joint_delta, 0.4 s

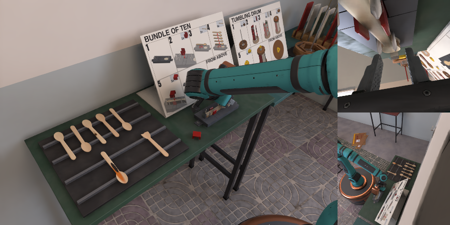R joints -14 -3 125 -55 73 118, 585 -49 36, 14 -77 -62, 98 18 0, 37. Camera 42 538 618, 64 -39 -65, -49 -87 4

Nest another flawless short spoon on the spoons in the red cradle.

R484485488502506469500
